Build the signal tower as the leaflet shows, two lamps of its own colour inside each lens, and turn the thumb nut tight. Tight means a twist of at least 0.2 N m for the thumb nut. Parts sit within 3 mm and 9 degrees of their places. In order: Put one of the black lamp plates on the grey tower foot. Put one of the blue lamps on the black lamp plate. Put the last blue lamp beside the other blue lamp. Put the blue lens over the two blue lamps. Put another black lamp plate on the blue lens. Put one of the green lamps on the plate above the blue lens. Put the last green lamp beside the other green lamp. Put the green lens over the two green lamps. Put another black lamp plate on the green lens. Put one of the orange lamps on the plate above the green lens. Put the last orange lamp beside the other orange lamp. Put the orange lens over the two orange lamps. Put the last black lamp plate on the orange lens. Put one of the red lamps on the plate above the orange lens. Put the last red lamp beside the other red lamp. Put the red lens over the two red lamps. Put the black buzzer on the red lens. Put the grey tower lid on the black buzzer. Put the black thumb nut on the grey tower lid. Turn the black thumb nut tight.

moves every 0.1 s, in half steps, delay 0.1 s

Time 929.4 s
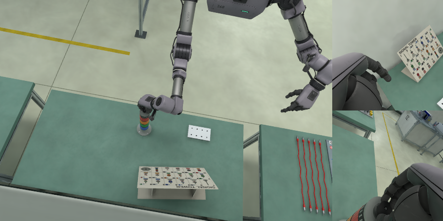C565 R502784378500600499429500571017t515531624i522564625m505561624r488543556l472540551e548731437 L671726365478597512539497592048t515497624i524410626m505457574r489460566l473462559e721725444

R498500501502554499500t503517494
R498498501502518499500t503519494m500492497
hold
R498500501
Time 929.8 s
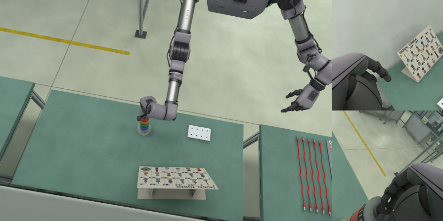C565 R502784378500600500465500594017t515531624i522565625m505561624r488543556l472540551e543718426 L671726365478597512539497592048t515497624i524410626m505457574r489460566l473462559e721725443

R498500501500498500500t502513496i499493498m500495498
R498500501500494500500t501503499i500498499m500499499
R500500500500490500500t500500499i500501500m500501500
R500500500500486500500t500500499
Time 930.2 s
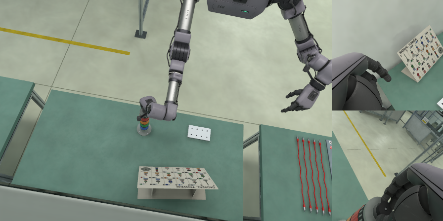C565 R502784378500600500462500593019t515529624i522565625m505562624r488543556l472540551e543719427 L671726365478597512539497592048t515497624i524410626m505457574r489460566l473462559e721725443

R500500500500472500500t500500499i500501500m500501500
R499502498500436500500t500499500i500501500m500502500
R499502498500404500500t500498500i500503500m500503500
R500502500498390501500
